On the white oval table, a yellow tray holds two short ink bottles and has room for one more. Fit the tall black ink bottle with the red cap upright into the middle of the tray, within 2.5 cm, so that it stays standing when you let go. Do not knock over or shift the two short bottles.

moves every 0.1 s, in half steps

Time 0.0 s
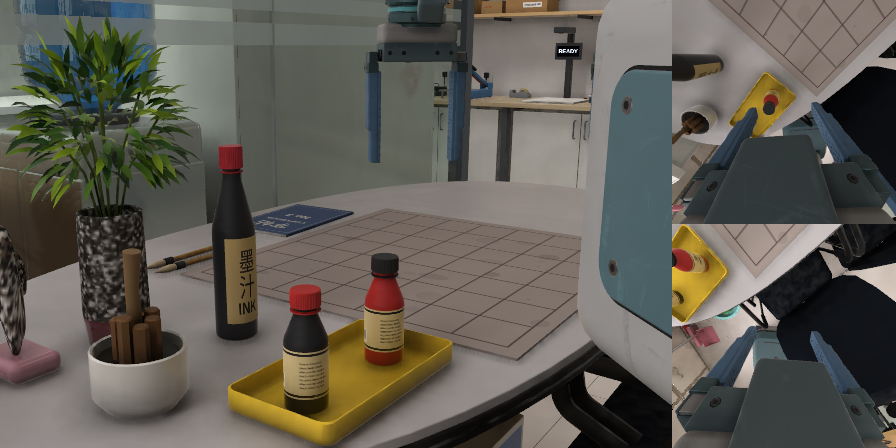C513 R576531433500600500599500515080e585468410 L522531459500600500599500515080e526468434

R500496498 L500496498
R500490498 L500490498
R500478498e500480502 L500476498e500480502
R500464498e500468500 L500462498e500468502
R500460498e500462502 L500458498e500462502
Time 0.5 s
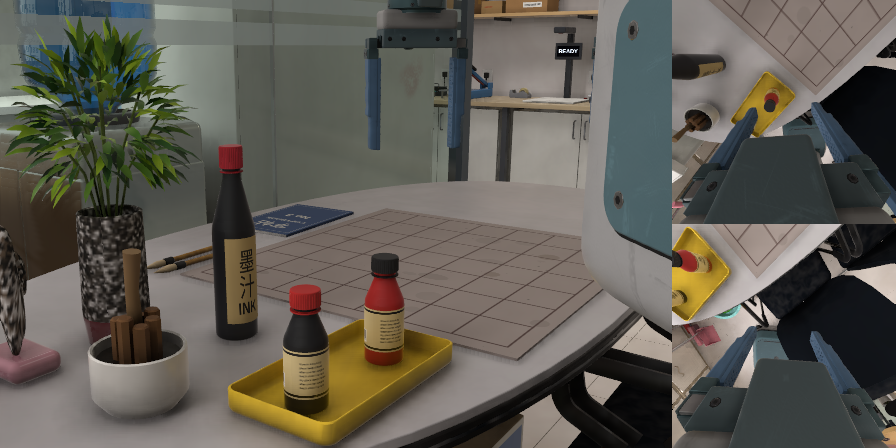C513 R576526433500600500599500515080e585465410 L522527459500600500599500515080e526465434

R500468498e500472502 L500468498e500472502
L502484498
hold
hold
hold
hold
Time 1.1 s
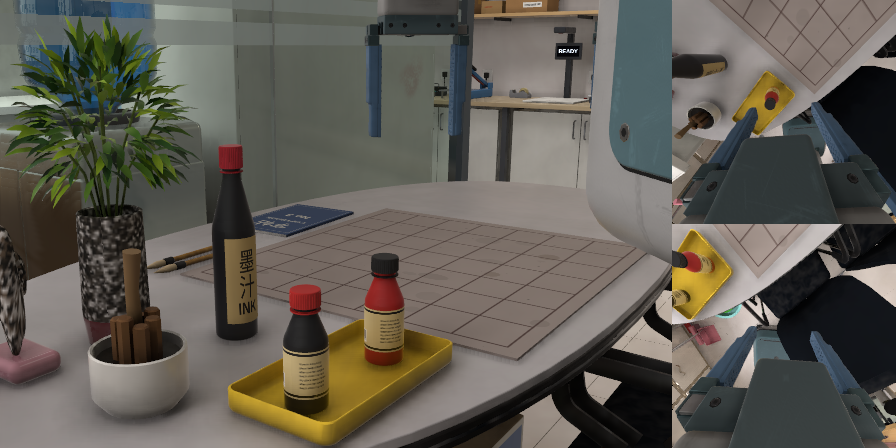C513 R576524433500600500599500515080e585461410 L522524459500600500599500515080e526461434

L492494498500494500500
L482494500500484500495
L469494504500474500500
L458494508500466500492
L449494508500464500500
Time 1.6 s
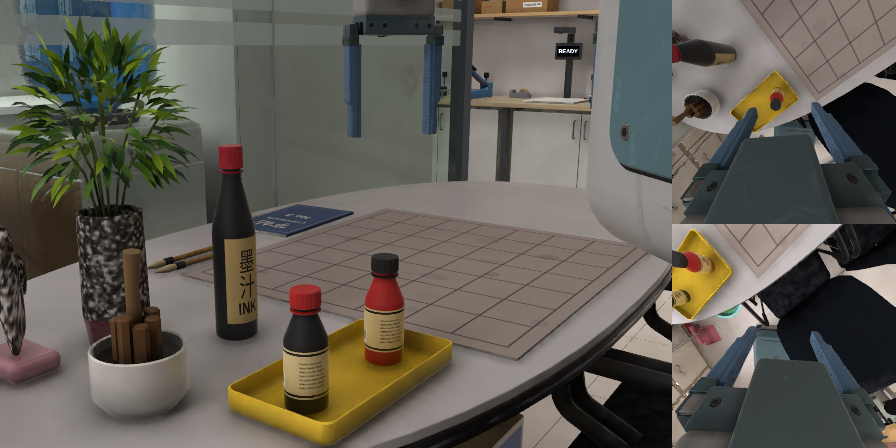C513 R576524433500600500599500515080e585461410 L514524460500600499594500535080e520461435

L447494508500462500500
L447494508502462500496
L447494508502462500494
L449494508500462500500
L447494508500462502500
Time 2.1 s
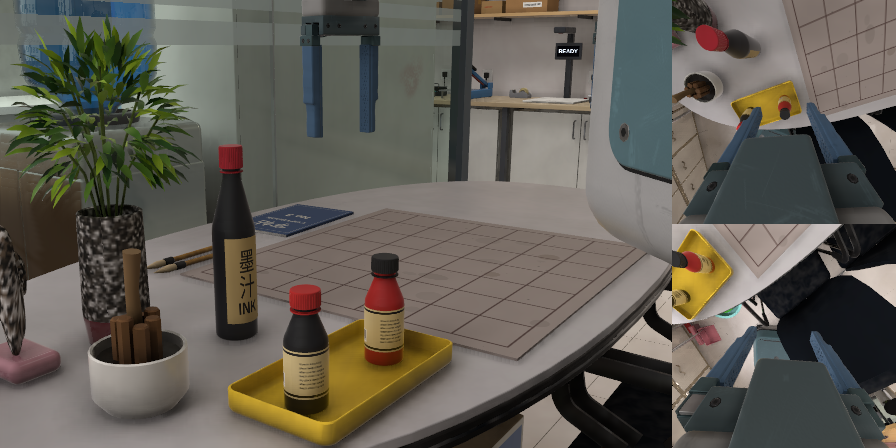C513 R576524433500600500599500515080e585461410 L500524463501600500576500566066e508461438

L447494508500462502500
L448494506500462500495
L450494506500462500500
L449494508500462500497
R502496498 L449494508500462500500
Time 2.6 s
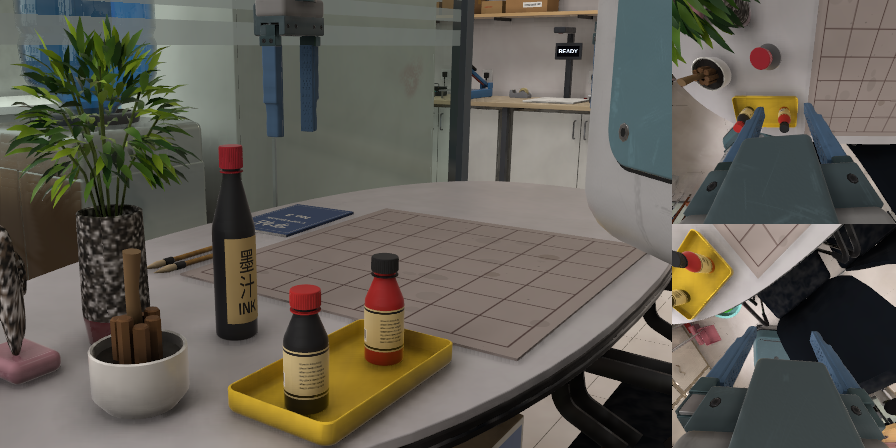C513 R576524433500600500599500515080e585461410 L487524465500600499551500586058e495461441

L449494508500462500500
L447494508502462500500
L447496508502462500500
L456496507500462502500
L462496505500462502500
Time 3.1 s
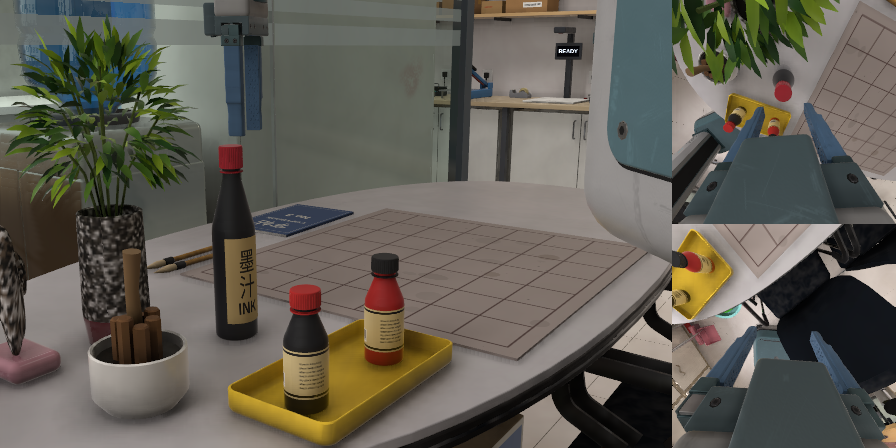C513 R576524433500600500599500515080e585461410 L473524467500600500514500599058e483461444

L473496503500470500500
L482496500500478500500
L490496500500488500500
hold
hold
hold
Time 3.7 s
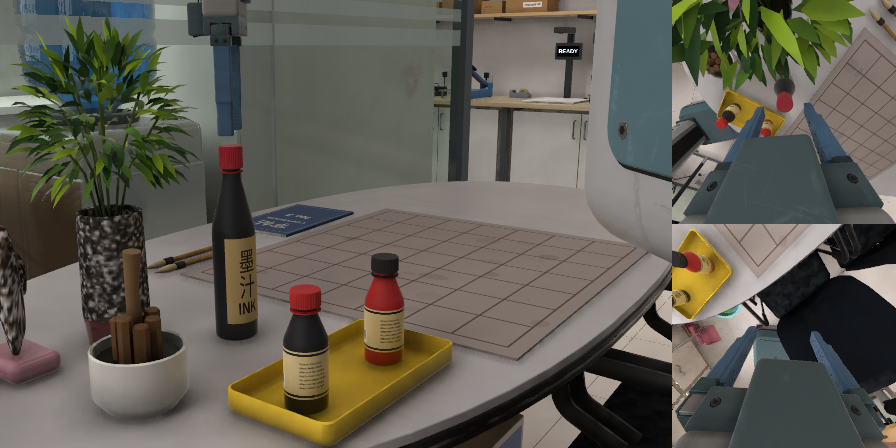C513 R576524433500600500599500515080e585461410 L469524468500600500500500600058e479461445

R500504498e500506502 L502502498e502506502
R500518498e500522502 L502518498e502522502
R500536498e500536500 L502534498e500536502
R502546498e500544500 L500544498e500544502
R502544498e500546500 L500544498e500546502
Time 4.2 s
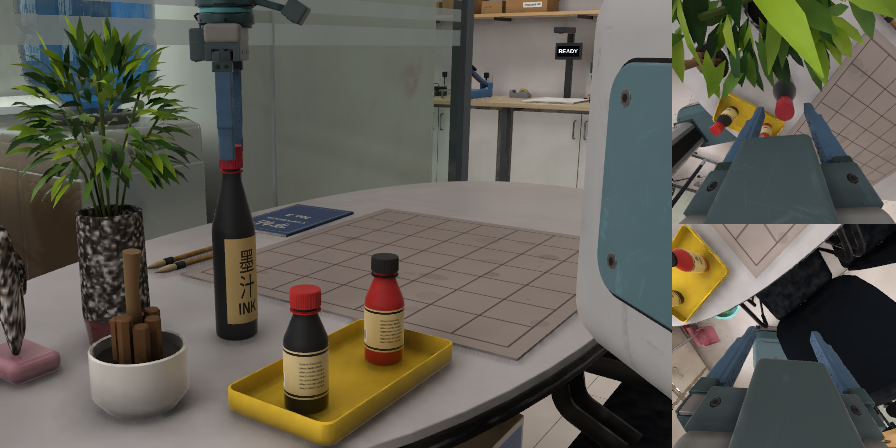C513 R576532433500600500599500515080e585468410 L469532468500600500501500600058e479468445

R502536498e500538500 L500534498e500538502
R500518498e500522502 L502516498e500522502
hold
hold
L500494498
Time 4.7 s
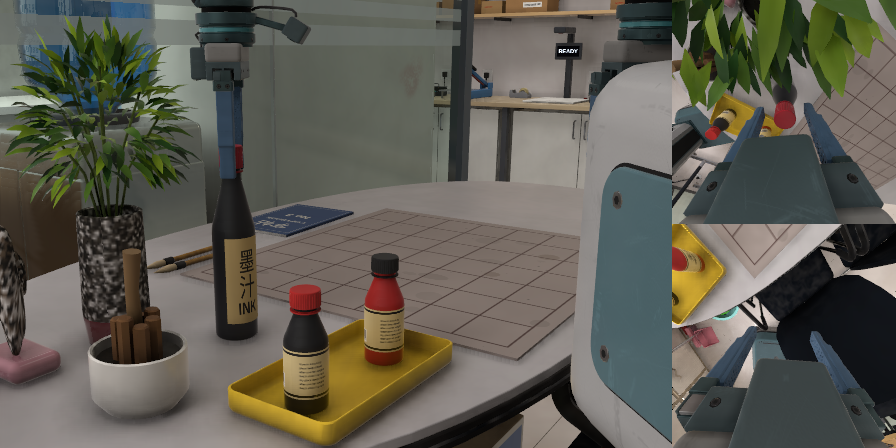C513 R576536433500600500599500515080e585473410 L469536468500600500501500600058e479473445

hold
L500496498500500500460
L502496498500500500460
L502496498500500500460
hold
L500496498500500500460
L500496498500500500460
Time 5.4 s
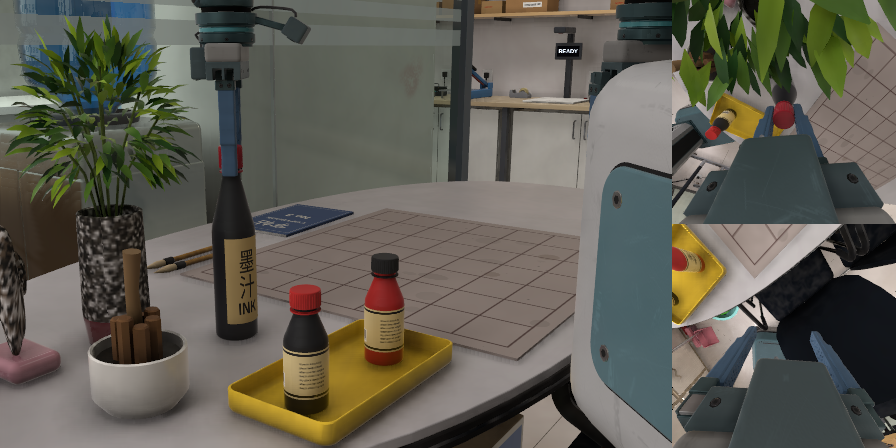C513 R576536433500600500599500515080e585473410 L469536468501600500501500600027e479473445

hold
hold
hold
hold
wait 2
R502494498 L500494498
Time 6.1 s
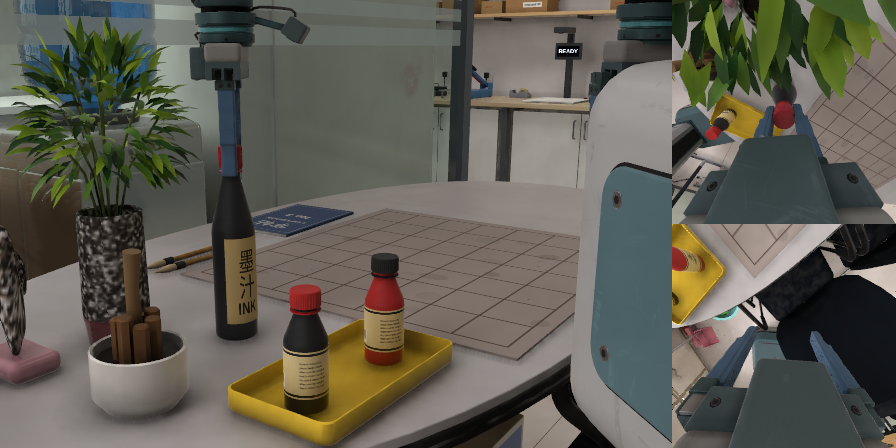C513 R576536433500600500599500515080e585473410 L469536468501600500501500600027e479473445

R502484498e500488500 L500482498e502488500
R502466498e500470500 L502466498e502470500
R501452496e500458500 L502450498e502458500
R501450496e500454502 L502446498e502454500
R500458498e500462502 L500456498e500462500
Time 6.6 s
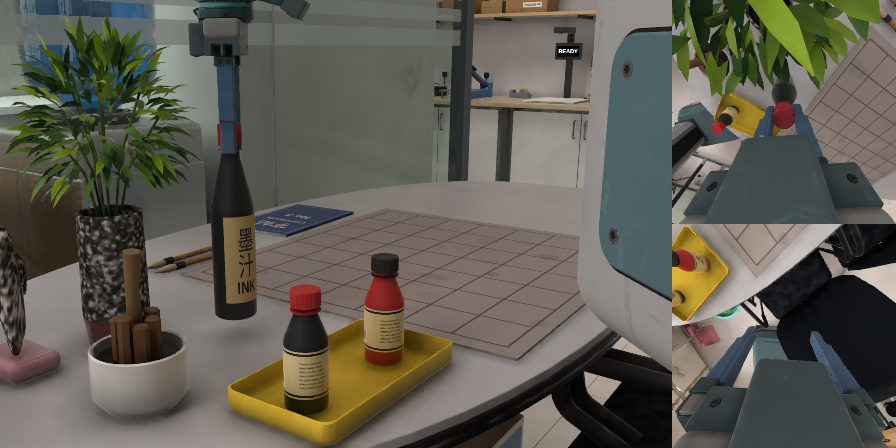C513 R576528433500600500599500515080e585465410 L469529468501600499501501600027e479465445

R502476500e500480502 L500474498e500480500
hold
R502498498 L502496498
hold
hold
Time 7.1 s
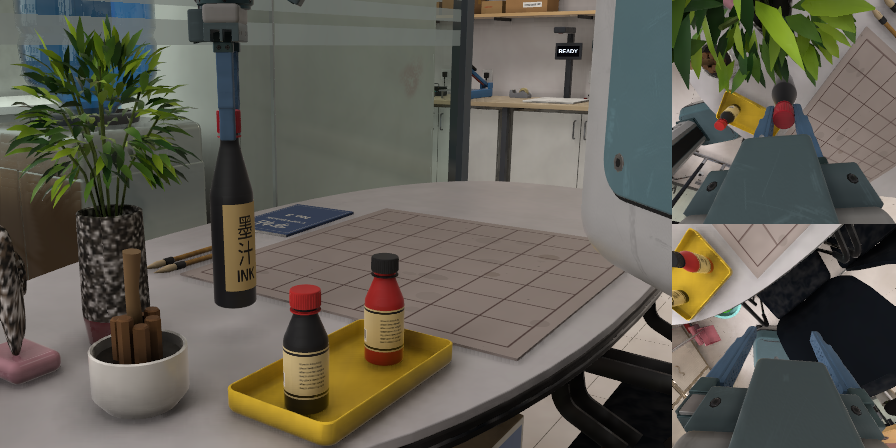C513 R576525433500600500599500515080e585463410 L469526468501600499501501600027e479463445

hold
L508494491
L519494479
L534494464
L549494449
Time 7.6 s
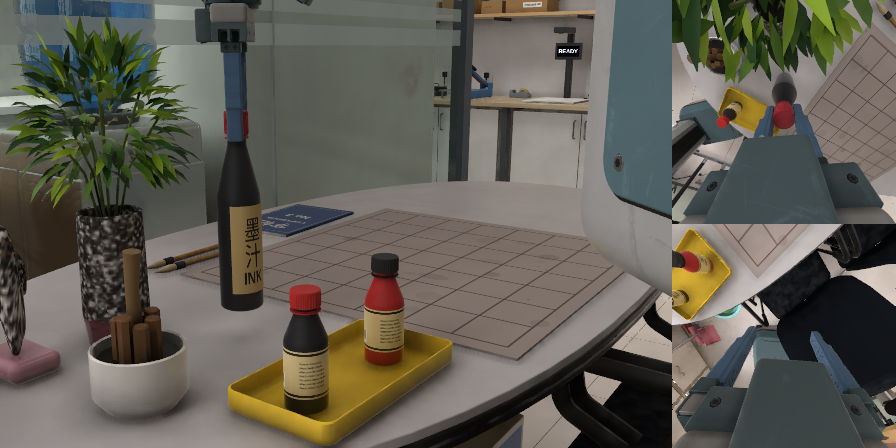C513 R576525433500600500599500515080e585463410 L472526464501600500501500600027e482463441

L559494439
L562494435
L565494434
L565494432
L565494432
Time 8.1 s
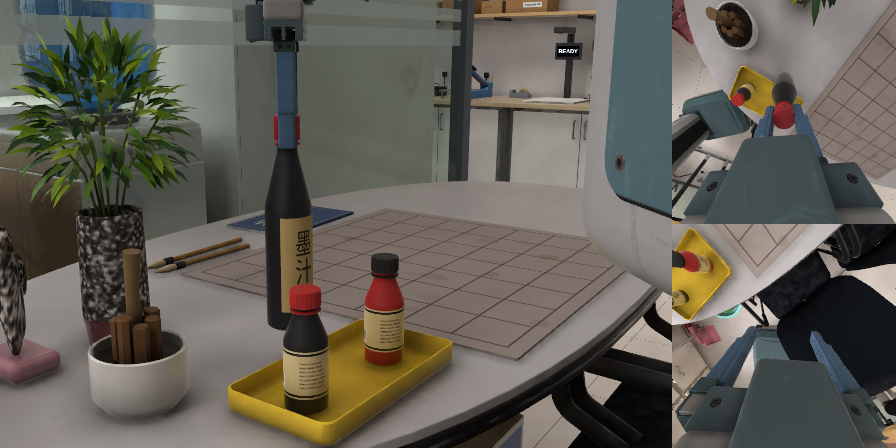C513 R576525433500600500599500515080e585463410 L489526448500600500501500600027e497463424

L565494434
L557494440
L547494450
L534494464
L521494476
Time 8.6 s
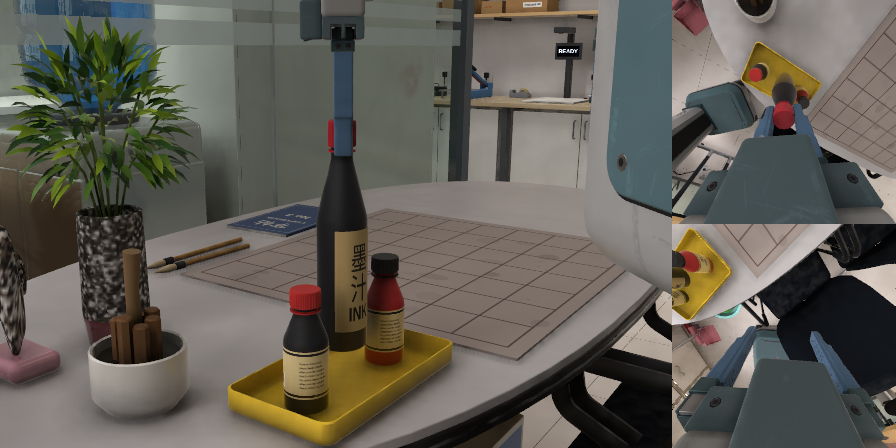C513 R576525433500600500599500515080e585463410 L502526434500600500501500600027e509463410

L513494488
L505494495
hold
hold
R500498498 L500496498
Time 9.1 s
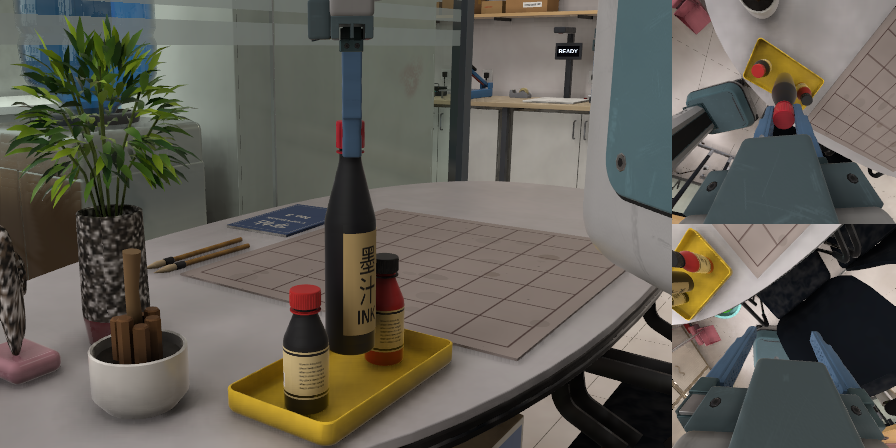C513 R576525433500600500599500515080e585463410 L503526432501600499501501600027e511463408

R500508498e500512500 L502506498e502512498
R500524498e500528500 L502524498e502528498
R500540498e500540500 L500538498e502540498
R500542498e500544500 L500540498e500544498
R500532498e500536500 L500530498e500536498
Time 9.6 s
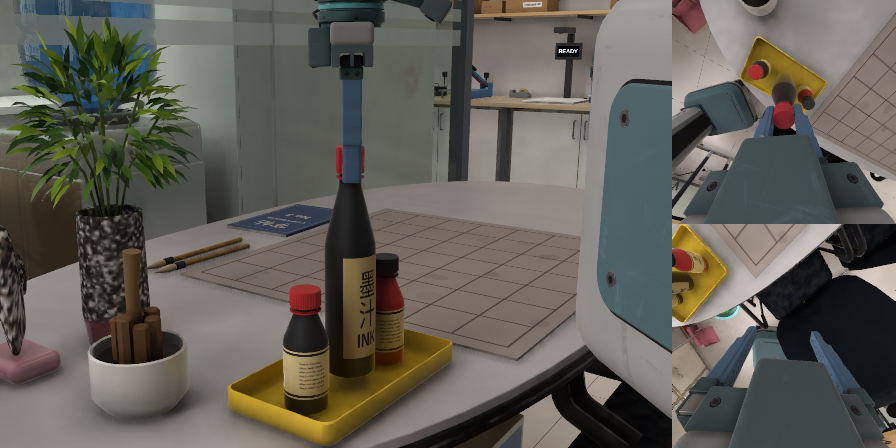C513 R576533433500600500599500515080e585470410 L503533432500600499501501600027e511470408

R502516498e500520500 L502514498e502520498
hold
R500498498 L500496498
L500496498500500500500
R500498498
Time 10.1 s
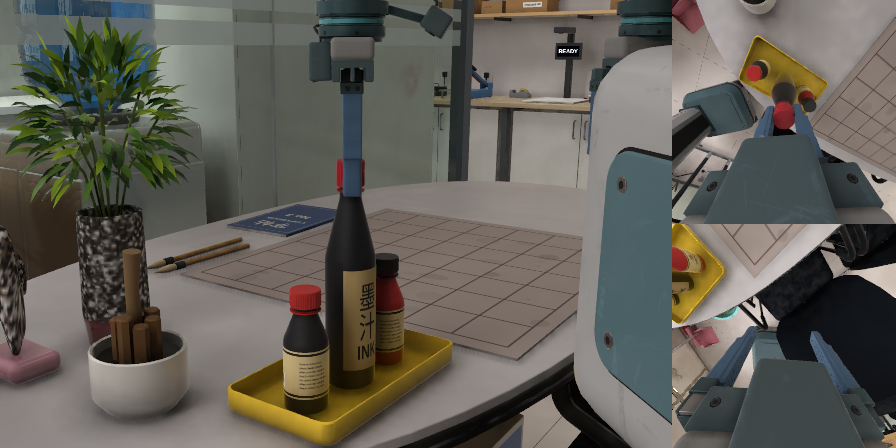C513 R576535433500600500599500515080e585472410 L504535432500600500501500600027e511472408

hold
L500496498
hold
hold
L500496498500500500531
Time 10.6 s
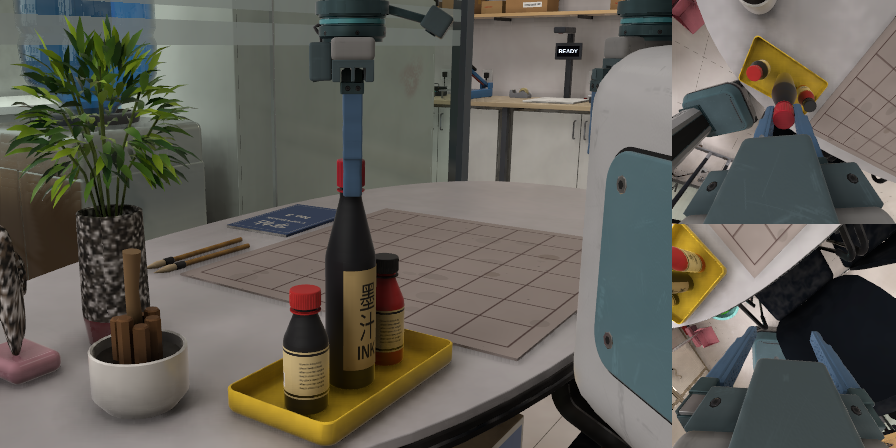C513 R576535433500600500599500515080e585472410 L504535432500600500501500600027e511472408

hold
hold
hold
R500496498 L500496498
hold
